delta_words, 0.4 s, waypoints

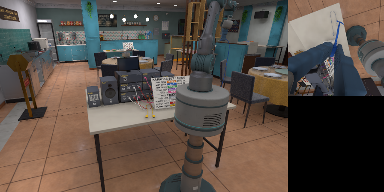R 679 82 1563, -4 100 4, -24 3 -97, 10. Base. Camera 1511, 0 36 93, 100 1 0

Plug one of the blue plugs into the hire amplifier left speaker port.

R up 33 close 10 B500500500
